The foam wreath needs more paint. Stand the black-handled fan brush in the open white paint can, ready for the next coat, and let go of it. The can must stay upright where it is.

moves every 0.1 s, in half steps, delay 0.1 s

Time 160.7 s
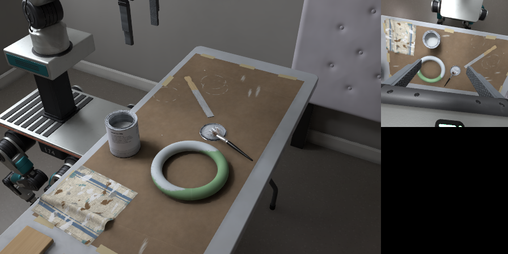C541 R462641519500600500546500589128e391578571

hold
R512510497500502500500
R535528493498504500492
R564554486498506498500
R593578479494510495486
R611592473493512491500
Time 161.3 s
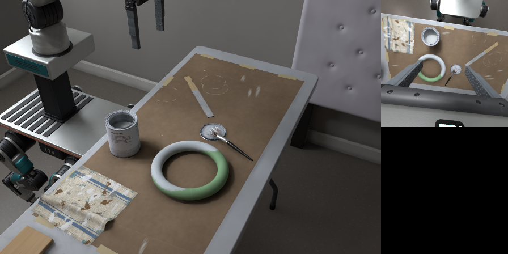C541 R470648517501600499549501587106e397582568

R621602472489512489486
R624606470487512487500
R624608470485512484486
R624610470484514482500
R622610468482514480487
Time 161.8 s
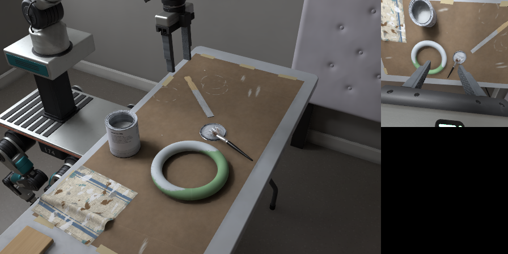C541 R494669511508599491557503582078e413594563

R620612468482512478500
R620614468480512476486
R618616468481512474500
R616618469479512474495
R612620469477512472500
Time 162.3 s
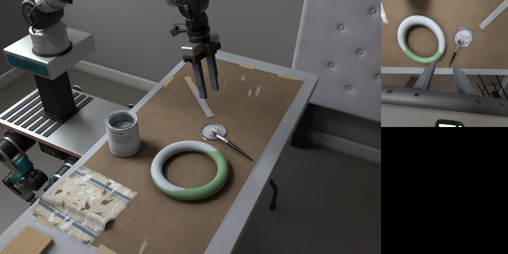C541 R517692504521595477564504576046e426609562

R608622469475512469500
R600626470475512467500
R593630471475512467500
R581628474475510467500
R568624479475510467500
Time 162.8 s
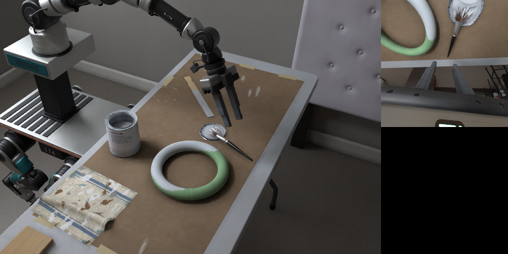C541 R536717498536585460571503570046e438627565

R550610483481506472500
R533594489
R519566492493502489500
R509538495
hold
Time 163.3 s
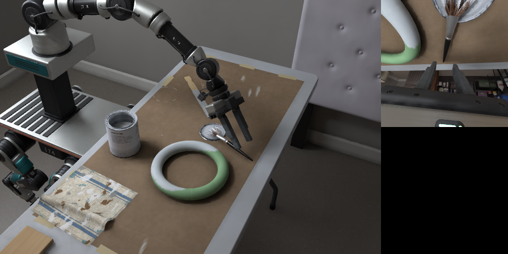C541 R543735496544576452574500567046e444641569

hold
hold
hold
hold
R501518494
R501536490
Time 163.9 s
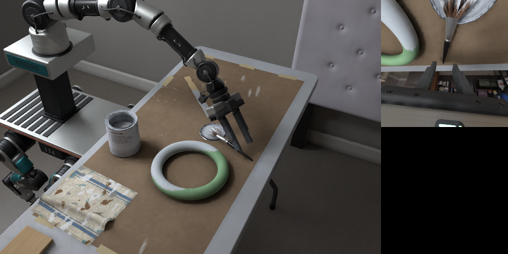C541 R543736496544575452574500567046e444642569

R501544488
R503538492
R502524496
R502514500500500500460
R500506500500500500460
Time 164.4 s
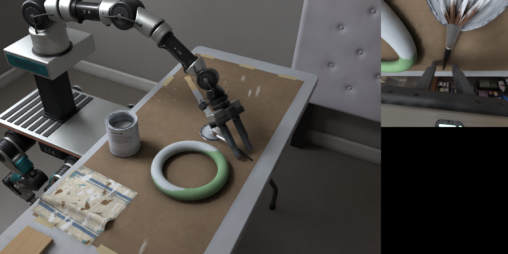C541 R544742494544576452574500567036e444648568

R500502500500500500464
R500502500
R500500500
R498488500
R494470499498504500500
R484442496496514504500
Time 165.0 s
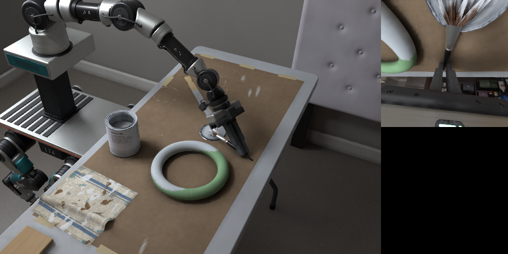C541 R543741494544575451574500567009e444647568

R468420495491528509500
R444398492485542513500
R421384490480552516500
R397378490474558516500
R381380488472560515500
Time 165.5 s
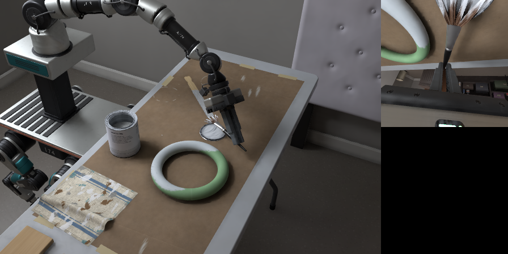C541 R532722493524573436588511545009e446637581

R370386489470560515500
R362392490468560515500
R356400492466560515500
R352406493465560513500
R350410495463558512500
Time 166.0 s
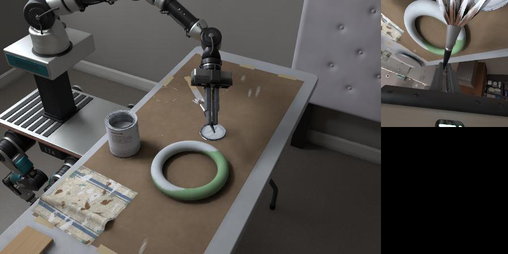C541 R506702491489558419597525504009e446631597

R348414495461556512500e501506546
R343420498459554512500e502510542
R341424498457554512500
R341430500455552512500
R341434500453550511500
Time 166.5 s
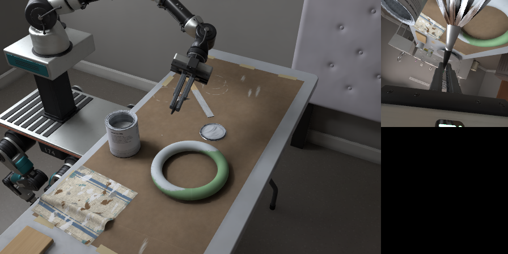C541 R478687491458536417590528466009e447632606

R339440502452548513500
R339444504450546513500
R337450506450546515500
R339456506448542515500
R349462507450538515500
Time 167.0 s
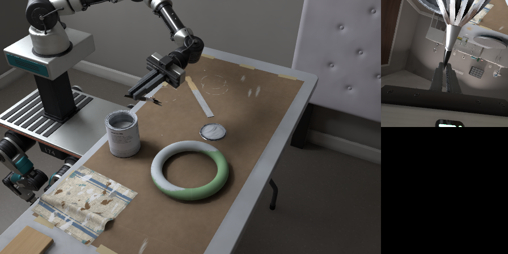C541 R446676491431506428572518433009e449642610

R362470508454534514500
R387478507461528512500
R409486507469522511500
R441492504479514508500
hold
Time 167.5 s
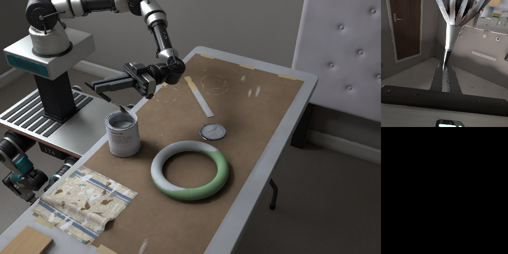C541 R422671493418481445555502417009e450654608

hold
hold
hold
hold
R508516505
R515530508
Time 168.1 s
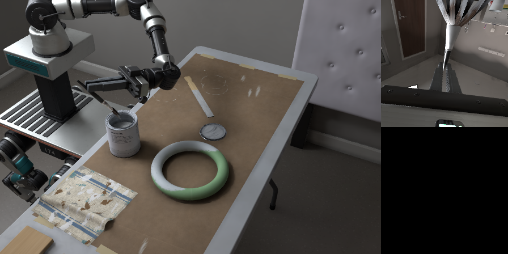C541 R420671493418478448554500416009e450655607

R519550510
R517564510
R517578512
R521588514
R523594514
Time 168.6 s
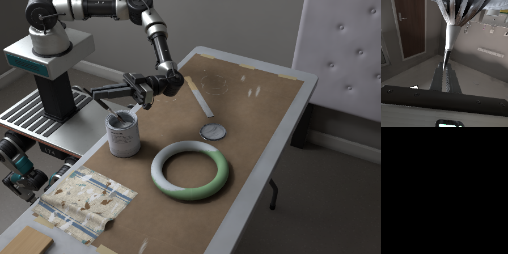C541 R423682495418478448554500416009e450663606

R523594514
R519586512
R515572512
R509548507
hold
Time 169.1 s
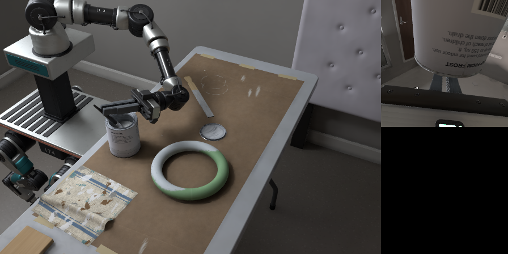C541 R427700498418478448554500416010e450673603

R502510502
hold
hold
hold
R500500500500500500520
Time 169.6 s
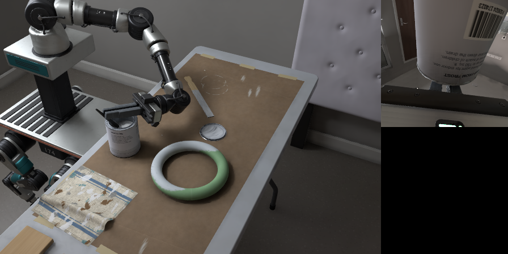C541 R428701498418478448554500416009e449674602

hold
hold
hold
R502496500500500500531
R508478503
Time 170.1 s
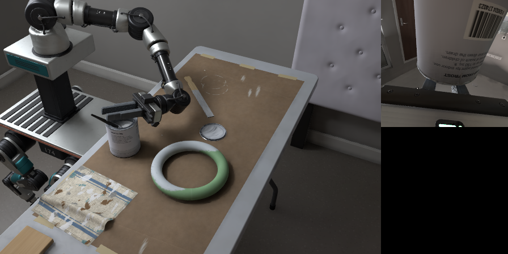C541 R428701498418478448554500416050e449674602

R515452510500500500526
R524416517
R532388521
R540370526
R541366528
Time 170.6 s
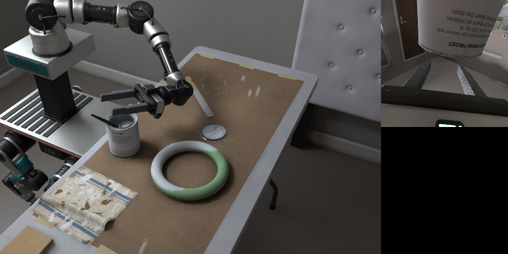C541 R432688500418478447554500416076e450664607

R538376526
R532396521500500500500
R519430514
R511462507
hold
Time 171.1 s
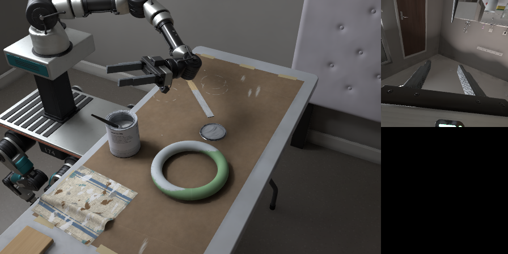C541 R438666505418479448554500416076e450653611

hold
hold
hold
hold
hold
